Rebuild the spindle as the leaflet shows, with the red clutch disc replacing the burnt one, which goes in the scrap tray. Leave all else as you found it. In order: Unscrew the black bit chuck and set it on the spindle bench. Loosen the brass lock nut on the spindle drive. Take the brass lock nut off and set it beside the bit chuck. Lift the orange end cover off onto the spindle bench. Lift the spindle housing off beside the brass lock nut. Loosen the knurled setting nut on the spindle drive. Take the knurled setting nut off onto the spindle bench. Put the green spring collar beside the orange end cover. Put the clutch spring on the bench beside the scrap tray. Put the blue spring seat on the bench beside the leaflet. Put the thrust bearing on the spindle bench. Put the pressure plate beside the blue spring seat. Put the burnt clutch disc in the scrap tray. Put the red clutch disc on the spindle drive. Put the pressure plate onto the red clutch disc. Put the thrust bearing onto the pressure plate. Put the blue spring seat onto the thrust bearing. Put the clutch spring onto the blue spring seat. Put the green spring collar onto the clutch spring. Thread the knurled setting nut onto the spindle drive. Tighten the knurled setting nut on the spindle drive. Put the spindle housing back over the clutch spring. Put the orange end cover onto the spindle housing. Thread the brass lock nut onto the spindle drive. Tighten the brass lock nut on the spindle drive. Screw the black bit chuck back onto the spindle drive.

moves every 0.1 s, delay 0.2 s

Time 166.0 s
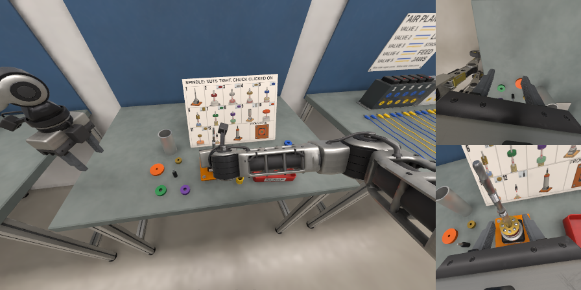C546 R495604340485564576598500520060e574560297 L406586315500600500510500599058e372525252 E500546

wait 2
R502494488500501500500
R507488477500503500504
R517487479500504500500
R529490489499505500497
R542494504499507500500
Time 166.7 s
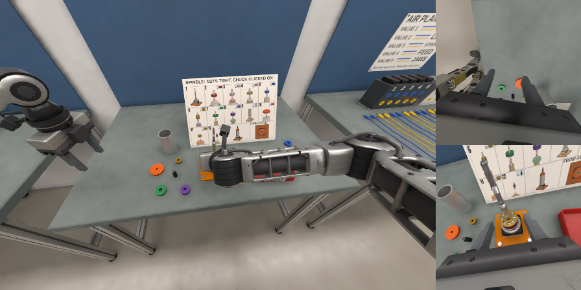C546 R498600333487564576599500517064e577560296 L406586315500600500510500599058e372525252 E500546

R551498515500508500500
R554500521500508500500
R552501524500508500500
R551502525500508500500
R550503525500507500500
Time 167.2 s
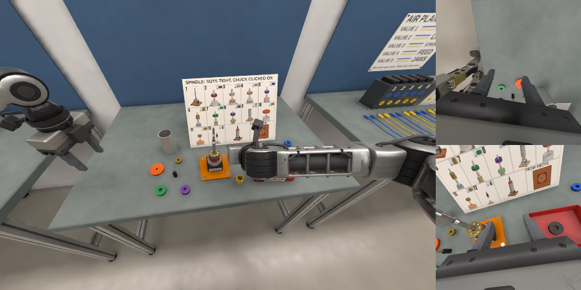C546 R524599340498564576600500503061e596555288 L406586315500600500510500599058e372525252 E500546

R550504526500507500500
R550506528500508500500
R549508528500508500500
R548509528500508500500e510494491
R547509528500508499500e507492495
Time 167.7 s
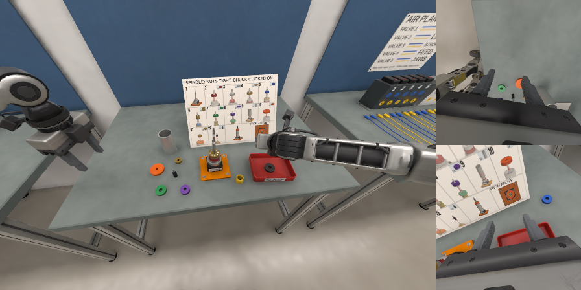C546 R551602355508565576599501488061e608550279 L406586315500600500510500599058e372525252 E500546

R547509528500508499500e505495496
R546512528500507500500
R544517527500507500500
R537523523500507500500
R527526517501506500500
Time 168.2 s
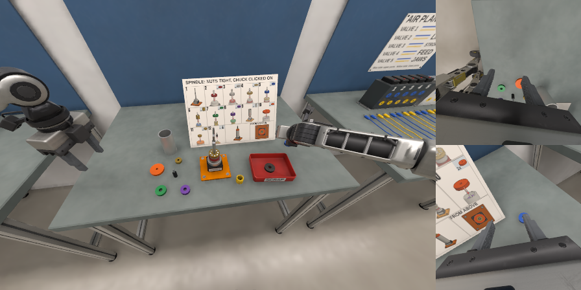C546 R577608370520565574597500474061e610549277 L406586315500600500510500599058e372525252 E500546

R515522508
R504514502500501500500
R500508500
R499504500
R499502499
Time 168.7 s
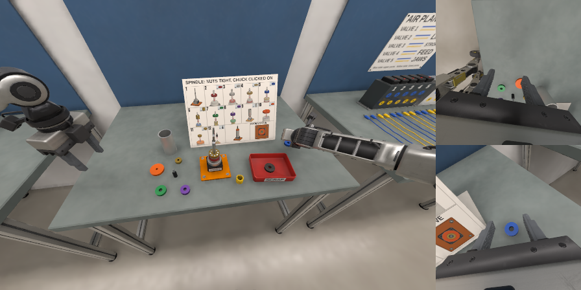C546 R584618375524564573595500469061e607553279 L406586315500600500510500599058e372525252 E500546

R499501499
hold
hold
R501514500
R501526499
R501521499
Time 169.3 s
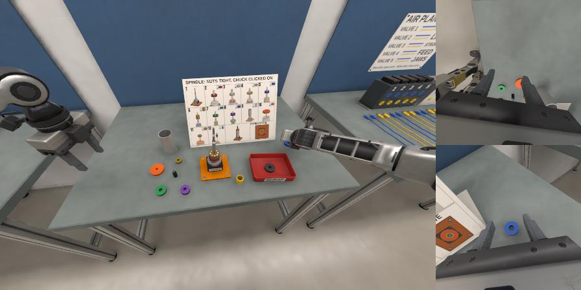C546 R584619375524564573595500469061e606555279 L406586315500600500510500599058e372525252 E500546

R500507500
hold
R500500500
R500500500500500500460
hold
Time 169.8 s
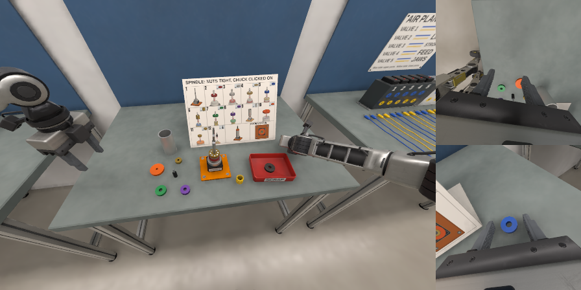C546 R584626374524564573595500469061e604557279 L406586315500600500510500599058e372525252 E500546

R500500500
hold
hold
hold
R500494500
R498487499500499500500
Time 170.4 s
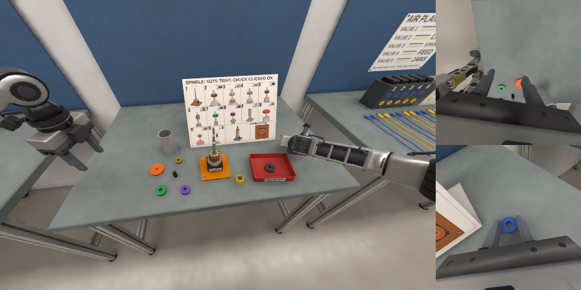C546 R585626374524564573595500469034e604557279 L406586315500600500510500599058e372525252 E500546

R489474496500497500500
R479464492500494500500
R470461489500493500500
R463463487500493500500
R458464486500493500500
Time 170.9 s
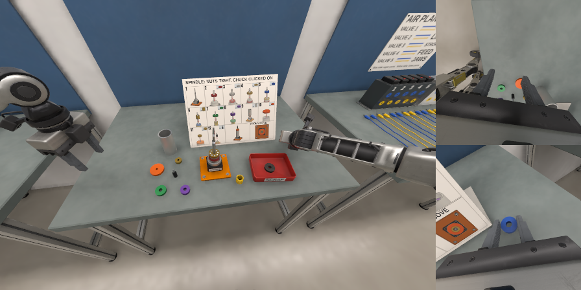C546 R578613372519564574597500475034e609551278 L406586315500600500510500599058e372525252 E500546

R456465484500493500500
R455467483500493500500e496487509
R456469483500493500500
R456470483500493500500
R455470483500493500500
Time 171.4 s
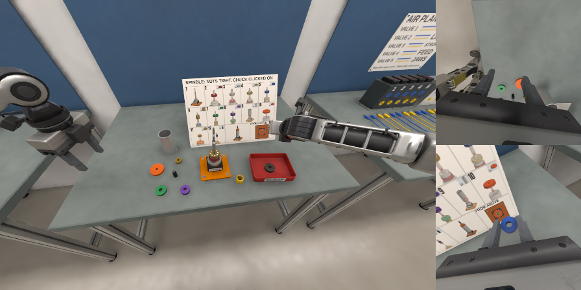C546 R555594363509564576599500488034e607545281 L406586315500600500510500599058e372525252 E500546

R454470483500492500500
R454471484500492500500
R455473483500493500500
R454475481499493500500
R453475481500493500500
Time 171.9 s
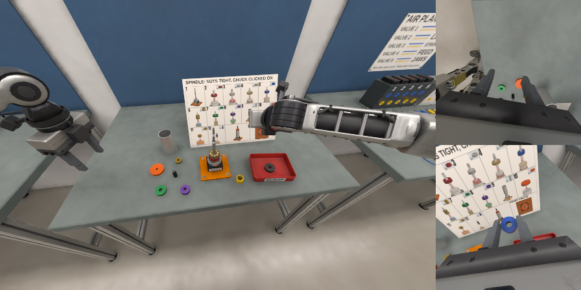C546 R531578354498564577600500502034e599541290 L406586315500600500510500599058e372525252 E500546

R452476481500493500500
R451480480500493500500
R453485481500493500500
R462497485500494500500
R473506490500496501500
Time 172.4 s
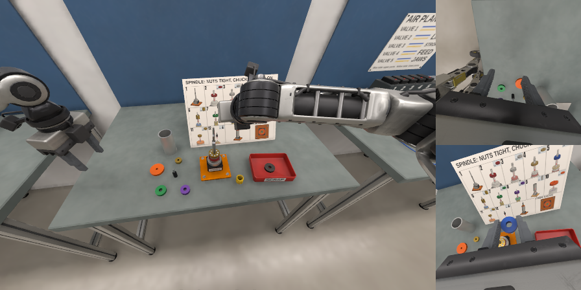C546 R505566343489564576599500515034e581536300 L406586315500600500510500599058e372525252 E500546

R486509495
R495507498
R499506500
R500504501
hold
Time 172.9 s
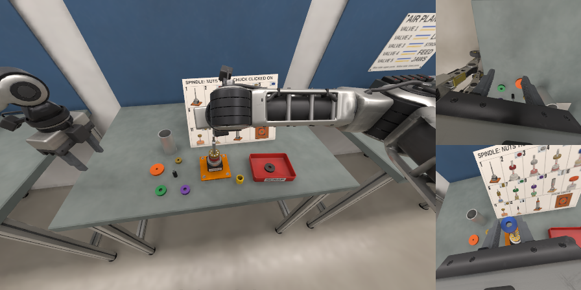C546 R495568339485564575598500520034e575538302 L406586315500600500510500599058e372525252 E500546

hold
hold
R500502500
R501504500
R501505500
R500504500
